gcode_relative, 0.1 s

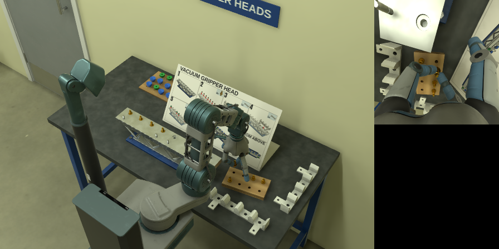R 472 -79 96, 0 0 -100, 88 -47 0, 6, tips 0 -12 156, 100 0 154, 0 13 157, -102 0 154. Base. Camera -600 -693 1579, 54 44 -71, 61 -80 -3

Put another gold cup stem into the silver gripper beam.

G91 G1 X0.1 Y0.0 Z22.0 A0.0 B-0.2 C0.0 S0.0
